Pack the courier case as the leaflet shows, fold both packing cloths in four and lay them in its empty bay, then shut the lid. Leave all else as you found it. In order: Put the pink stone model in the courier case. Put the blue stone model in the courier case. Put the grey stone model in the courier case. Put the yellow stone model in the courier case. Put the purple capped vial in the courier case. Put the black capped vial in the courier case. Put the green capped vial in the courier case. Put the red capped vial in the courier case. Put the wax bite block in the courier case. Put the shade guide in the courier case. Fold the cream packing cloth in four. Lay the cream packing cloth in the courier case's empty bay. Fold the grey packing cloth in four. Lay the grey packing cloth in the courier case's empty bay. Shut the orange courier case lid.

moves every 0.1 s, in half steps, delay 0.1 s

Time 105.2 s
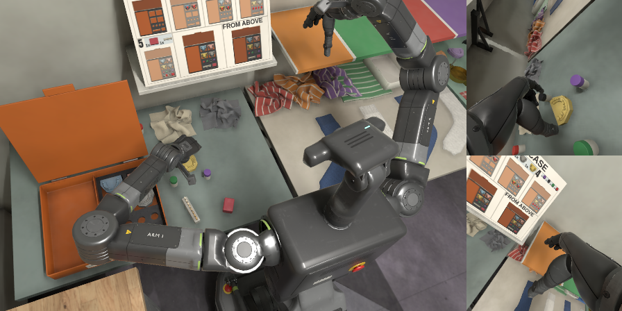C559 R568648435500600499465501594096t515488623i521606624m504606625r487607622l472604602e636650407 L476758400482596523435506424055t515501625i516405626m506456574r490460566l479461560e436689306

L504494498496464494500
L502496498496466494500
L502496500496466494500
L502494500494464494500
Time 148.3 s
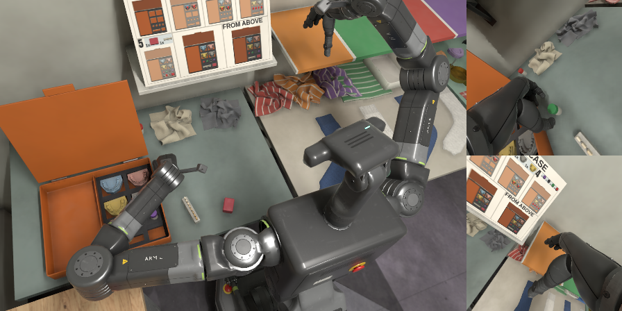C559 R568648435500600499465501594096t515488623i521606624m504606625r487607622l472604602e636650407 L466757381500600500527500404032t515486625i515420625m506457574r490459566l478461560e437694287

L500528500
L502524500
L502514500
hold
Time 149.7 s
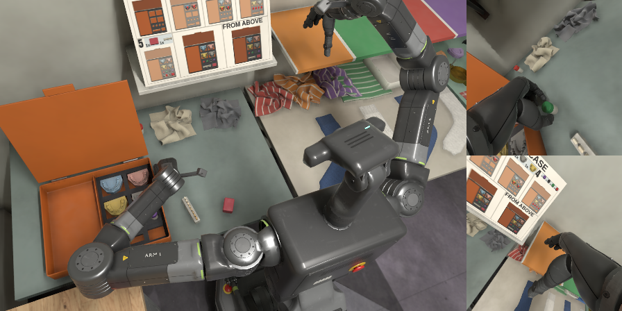C559 R568648435500600499465501594096t515488623i521606624m504606625r487607622l472604602e636650407 L465764381500600500527500404019t515477625i515429625m506457574r490459566l478461560e437695289

Lt500494500i500505500
Lt500494500i500506500
Lt500494500i500506500
Lt500496499i500505499
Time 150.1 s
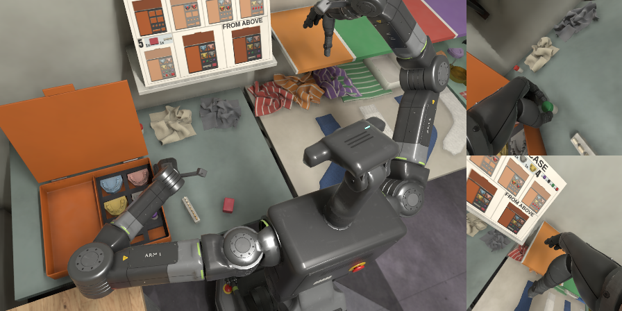C559 R568648435500600499465501594096t515488623i521606624m504606625r487607622l472604602e636650407 L465764381500600500527500404011t515471625i515433626m506457574r490459566l478461560e437695289

Lt501489496i502510496m500500498r500500498l501500498
Lt502483494i503516494m500500497r500500497
Lt502482494i503517495l501500497
Lm500500497r500500497l501500497
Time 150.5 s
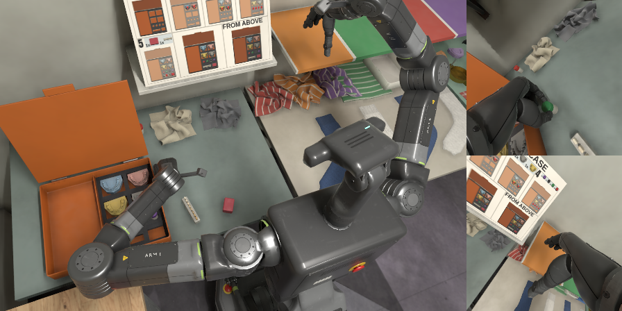C559 R568648435500600499465501594096t515488623i521606624m504606625r487607622l472604602e636650407 L465764381500600500527500404009t515470624i516435625m506457573r490459565l479461558e437695289

Lm500500497r500500497
Lm500500497l500500498
Li502517494m500500497r500500497l500500498
L502486498
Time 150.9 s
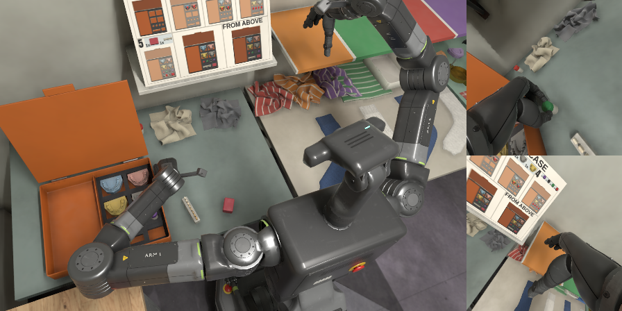C559 R568648435500600499465501594096t515488623i521606624m504606625r487607622l472604602e636650407 L465764381500600500527500404009t515470624i516435626m506457569r490460561l479460555e437695289

L502462498m500500497r500499497l500499498
L502446498
L502442498m500500497r500499498l500499498
L502444496
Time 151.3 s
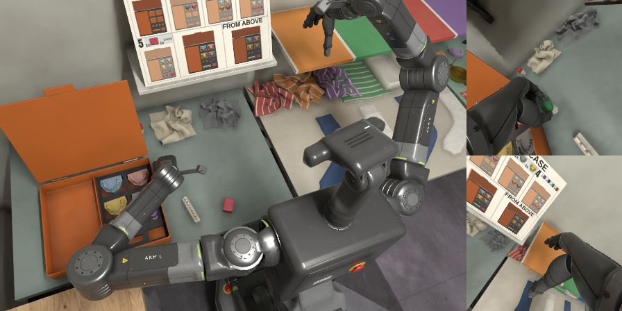C559 R568648435500600499465501594096t515488623i521606624m504606625r487607622l472604602e636650407 L465757381500600500527500404009t515470624i516435625m506456566r490459558l479460553e437694287

L500446494m500499498r499499498l500499498
L493448485
L480454475500498500500
L468466464
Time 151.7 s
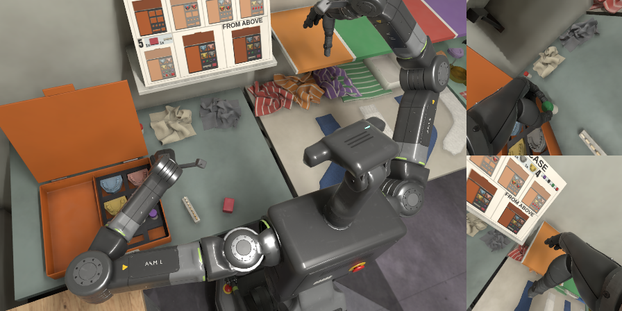C559 R568648435500600499465501594096t515488623i521606624m504606625r487607622l472604602e636650407 L465746379500600500527500404009t515470624i516435625m506456563r490458556l478459551e437693284

L459482453500496500500
L453492447
Re500498500 L452496443500496500500e529520428
L452498445500496500500e530524434
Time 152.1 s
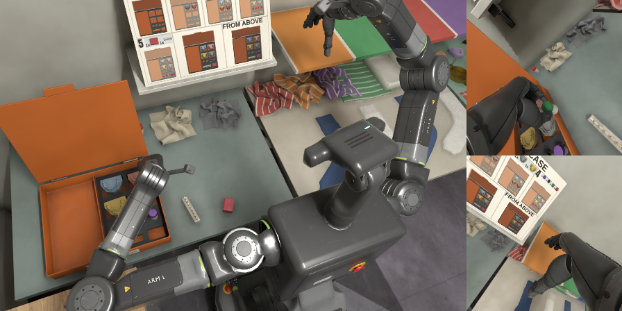C559 R568648435500600499465501594096t515488623i521606624m504606625r487607622l472604602e636650407 L456742370500600500529500404009t515470624i516435625m506456563r490458556l478458551e442695270

L451498447500496500500
L451498449
L451496449498496502500
L451498449
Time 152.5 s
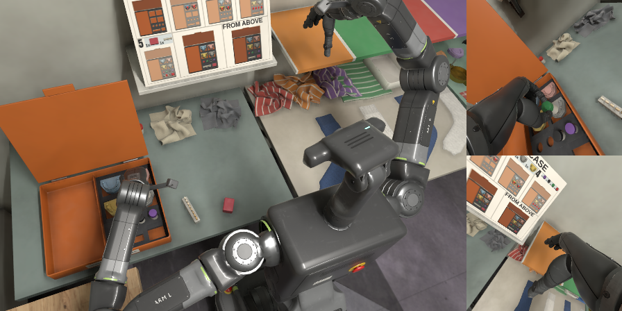C559 R568648435500600499465501594096t515488623i521606624m504606625r487607622l472604602e636650407 L445742358500600500532500405009t515470624i516435625m506456563r490458556l478458551e449699257

L453500447500496500500e531516458
L457506451500496500500e531516462
L465518458e526512470
L476530468500498500500e520506477
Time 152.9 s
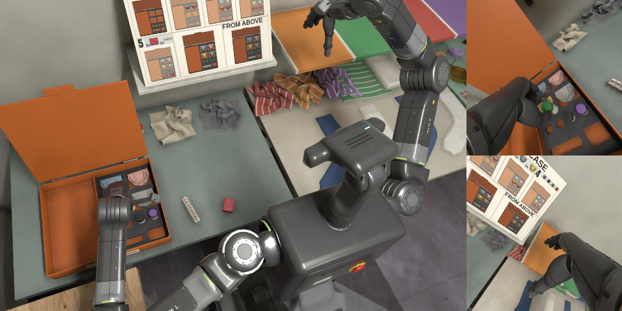C559 R568648435500600499465501594096t515488623i521606624m504606625r487607622l472604602e636651407 L435742347500600500534500406009t515470624i516435625m506456563r490458556l478458551e455702248

L487536481e513504485
L495538490e507502490
L498540494e504502494
L500530496e502502496
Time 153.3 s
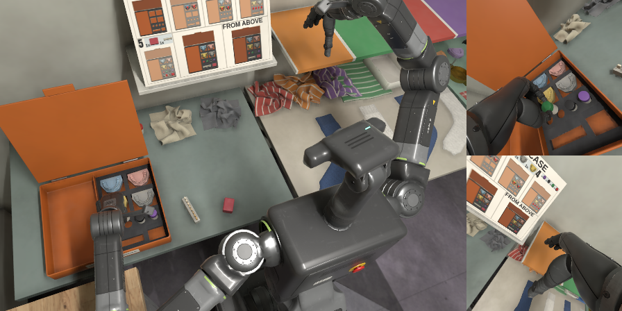C559 R568648435500600500465500594096t515488623i521606624m504606625r487607622l472604602e637650407 L431750342500600500535500406009t515470624i516435625m506456563r490458556l478458551e459703244

L500514498
hold
hold
hold
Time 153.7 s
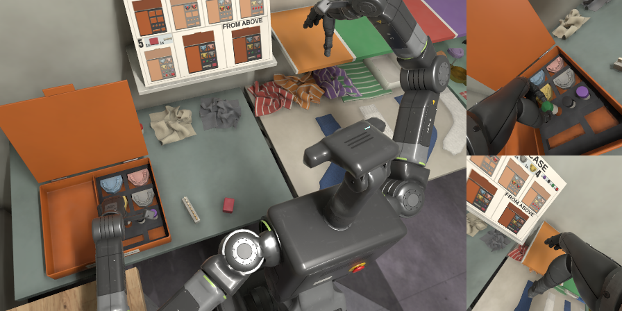C559 R568648435500600500465500594096t515488623i521606624m504606625r487607622l472604602e637650407 L431754341500600500535500406009t515470624i516435625m506456563r490458556l478458551e459703243

hold
L502498502
L502498504
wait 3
L504508500
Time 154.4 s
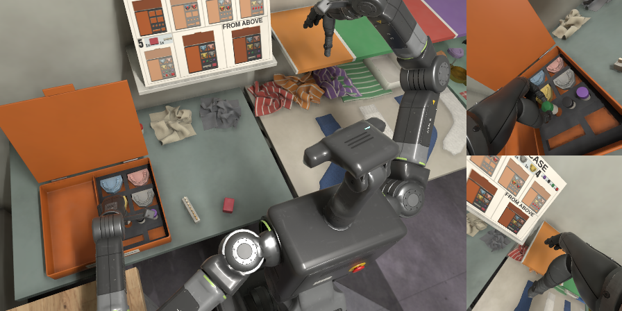C559 R568648435500600500465500594096t515488623i521606624m504606625r487607622l472604602e637650407 L431754342500600500535500406009t515470624i516435625m506456563r490458556l478458551e459703244

L504520500
L502524500
L502524500
L502524500t503483495m500499499r500499500
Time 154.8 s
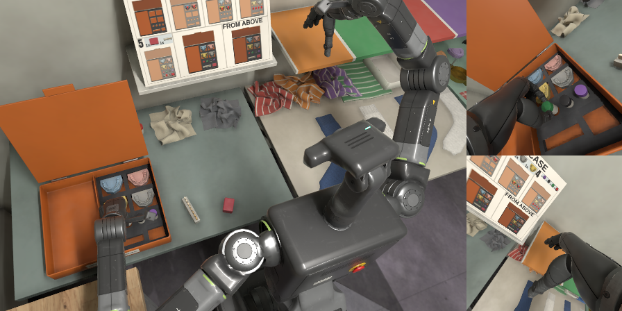C559 R568648435500600500465500594096t515488623i521606624m504606625r487607622l472604602e637650407 L431758342500600500535500406009t515470624i516435625m506456563r490458556l478458551e459702244

L502520500
L502512500
hold
hold
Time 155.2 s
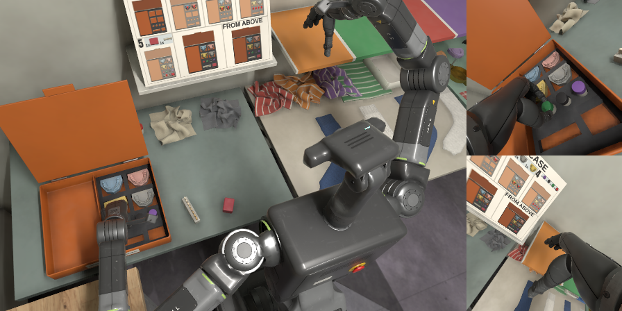C559 R568648435500600500465500594096t515488623i521606624m504606625r487607622l472604602e637650407 L431762341500600500535500406010t516470624i516435625m506455562r490457556l478458551e459702244

Lt501487496i501512496
Lt500496499i500504499
Lt500501500i500499500
Lt500501500i501499500
Lt500502500i501498500
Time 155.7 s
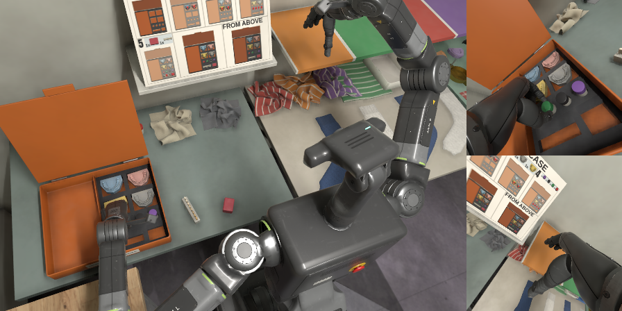C559 R568648435500600500465500594096t515488623i521606624m504606625r487607622l472604602e637650407 L431762341500600500535500406011t516471625i515434625m506455562r490457556l478458551e459702244

Lt500502500i500498500
Lt500507500i500495500m500501502r500501501l500501501
Lt500512500i500489500m500501505r500501504
Lt500512500m500501506l501502505
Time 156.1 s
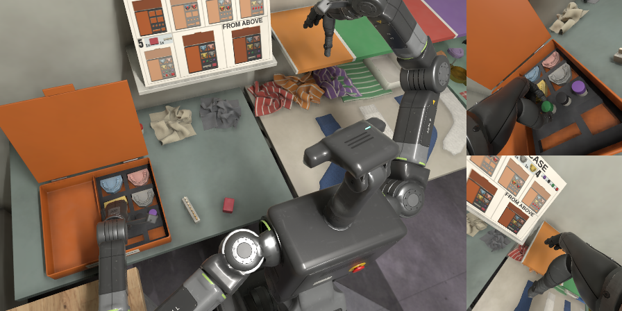C559 R568648435500600500465500594096t515488623i521606624m504606625r487607622l472604602e637650407 L431762341500600500535500406016t516474625i516431625m506455563r490458556l478459551e459702244

Li499493500m500500506r500501507l501501504
Lm500500506l501502504
Lm500500505r500501505l500500504
Lm500501504r500500502l500500504
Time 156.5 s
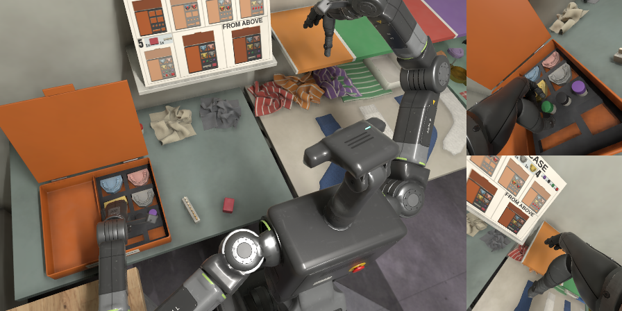C559 R568648435500600500465500594096t515488623i521606624m504606625r487607622l472604602e637650407 L431762341500600500535500406032t516485625i515421625m506456570r490459563l479461556e459702244

Lt499500500r500500502
hold
hold
L502474502e502506498
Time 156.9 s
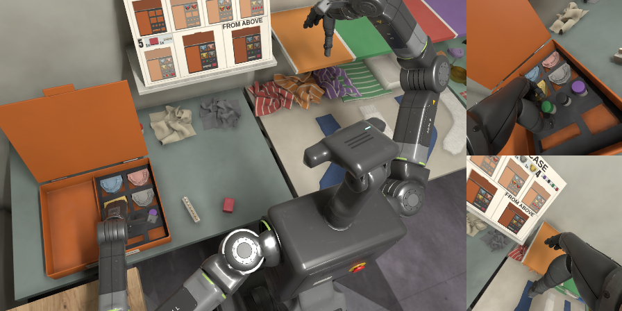C559 R568648435500600500465500594096t515488623i521606624m504606625r487607622l472604602e637650407 L431762341500600500535500406032t515486625i515421625m506457574r490459566l478461560e459702244

L502452504e502508498
L504442504
L509444509
L526452528500496504500
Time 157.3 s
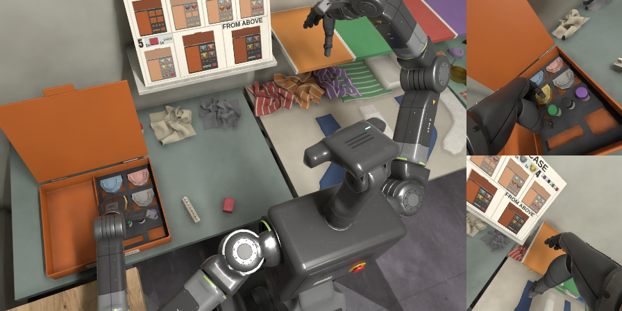C559 R568648435500600500465500594096t515488623i521606624m504606625r487607622l472604602e637650407 L432753342500600500535500406032t515486625i515421625m506457574r490459566l478461560e459703244

L543462549500492506500
L558478568497490508500
L565490576497490510500
L569496581499490510500
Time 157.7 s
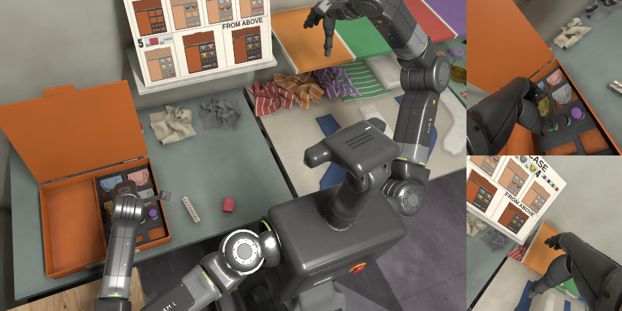C559 R568648435500600500465500594096t515488623i521606624m504606625r487607622l472604602e637650407 L441747353495600499541501409032t515486625i515421625m506457574r490459566l478461560e453700250

L567496579499488508500
L565498580499488508500
L559500582499488510500
L548504585499484512500e466468654
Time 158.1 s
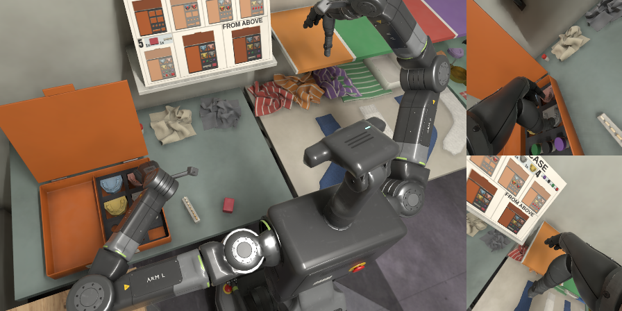C559 R568648435500600500465500594096t515488623i521606624m504606625r487607622l472604602e637650407 L454747370488599498548504412032t515486625i515421625m506457574r490459566l478461560e441695273

L536506589499480514500e483470661
L524506592499478516500e499472658
L518510593497476518500e514482655
L512510593497476518500e530488648
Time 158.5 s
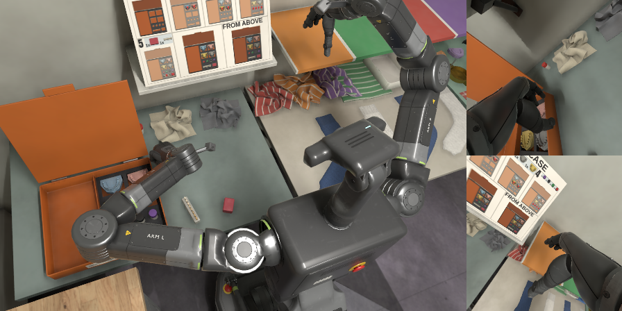C559 R568648435500600500465501594096t515488623i521606624m504606625r487607622l472604602e637650407 L460748389479598494560508420032t515486625i515421625m506457574r490459566l478461560e436689306

L512510593497476518500
L508506595497476518500
L502508594497476518500
L490510584499478516500e554506592
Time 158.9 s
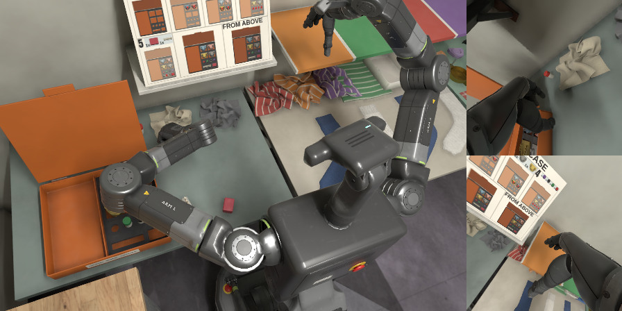C559 R568649435500600499465501594096t515488623i521606624m504606625r487607622l472604602e637650407 L461751410468594486572514432032t515486625i515421625m506457574r490459566l478461560e444687336

L479512569499482514500
L468512556499490508500
L459516543500496502500
L451514537502498500500
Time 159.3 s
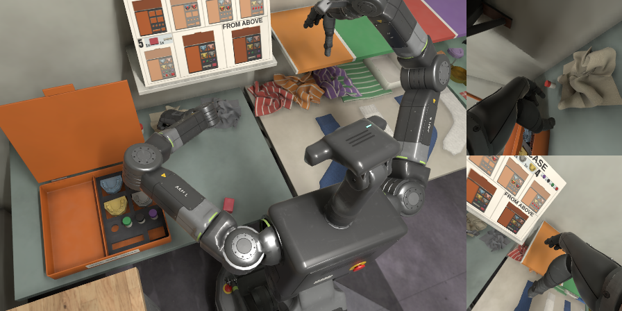C559 R568649435500600499465501594096t515488623i521606624m504606625r487607622l472604602e637650407 L456754424463591480578519440032t515486625i515421625m506457574r490459566l478461560e454690351

L448512535502498500500
L448510533
L448506531
L452504523502500500500
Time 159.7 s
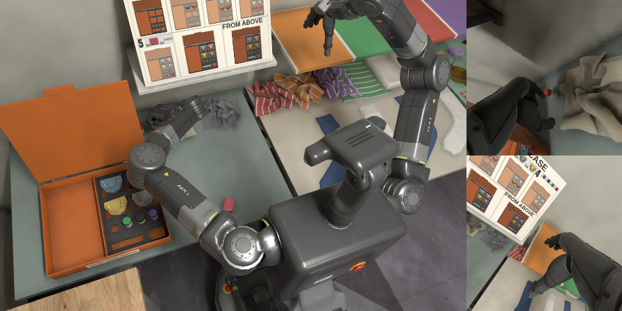C559 R568648435500600499465501594096t515488623i521606624m504606625r487607622l472604602e637650407 L445757432464591480579519442032t515486625i515421625m506457574r490459566l478461560e456693354

L459500515e504502506
L461498511e504496506
L461498511e504502506
L463500510
